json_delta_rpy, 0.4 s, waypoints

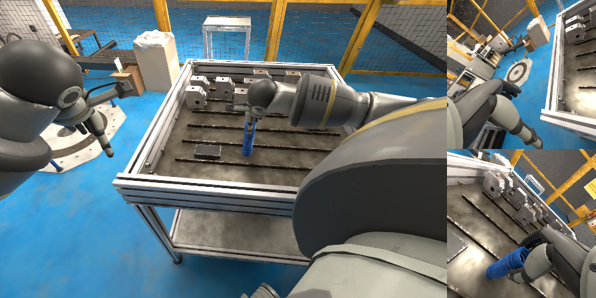R 539 -437 135, 0 0 -100, 71 -71 0, 47, tips 13 13 105, 18 71 106, 3 73 105, -10 74 102, -23 75 92. L 597 -38 274, 0 0 -100, -100 0 0, 81, tips 13 10 103, 18 -89 104, 3 -89 105, -11 -90 102, -24 -88 86. Camera 210 -51 550, 53 -44 -73, -64 -77 0

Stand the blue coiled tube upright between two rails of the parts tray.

{"right": {"position": {"x": 0.0, "y": 0.1, "z": -6.0}, "grip": 0.64, "thumb": {"thumb_x": -0.5, "thumb_y": -5.0, "thumb_z": -0.3}, "index": {"index_x": 0.0, "index_y": 0.9, "index_z": -0.1}, "middle": {"middle_x": 0.0, "middle_y": -2.3, "middle_z": -0.1}, "ring": {"ring_x": 0.0, "ring_y": -1.9, "ring_z": 0.0}, "little": {"little_x": 0.0, "little_y": -1.5, "little_z": 0.4}}, "left": {"position": {"x": -0.1, "y": -0.1, "z": 0.2}}}
